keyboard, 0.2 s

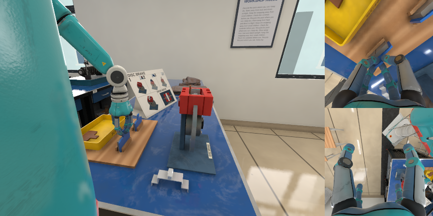R 355 -224 -107, 0 100 0, -55 0 84, 126, tips 0 -73 123, 72 0 123, 0 72 123, -72 0 123. L -154 275 475, 0 100 0, 19 0 98, 20, tips 0 17 123, 7 0 124, 0 -16 123, -7 0 124. Base. Head 57 21. Camera 1159, 0 35 94, 100 0 0

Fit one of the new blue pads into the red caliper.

L> x17 thumb 0 -9 -6 index -13 0 -12 middle 0 13 -10 ring 13 0 -12
